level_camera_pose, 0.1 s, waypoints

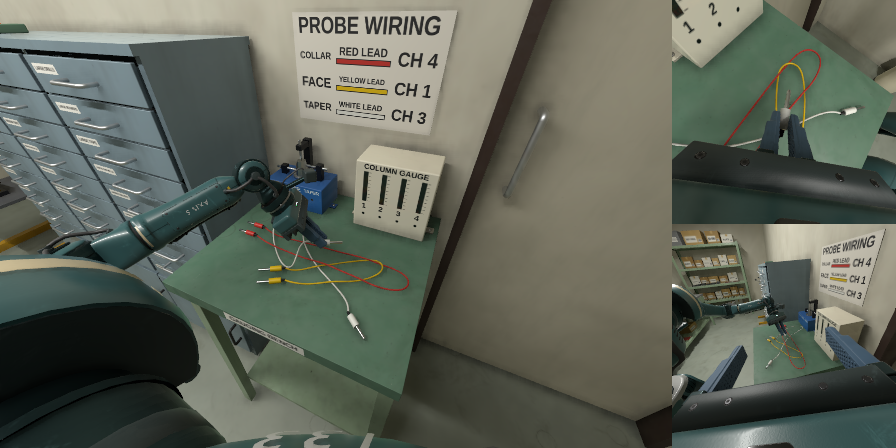R 344 141 186, -79 12 60, 59 -15 80, 110. L -35 399 452, 62 79 0, 1 -1 -100, 13. Base. Head 30 38. Camera 1314, 0 62 79, 100 0 0
R586535297421512560559485580110 L491600363562579500501499400013 B500500500 E500500

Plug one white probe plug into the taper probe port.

L487600372560579516525500403000 E499499
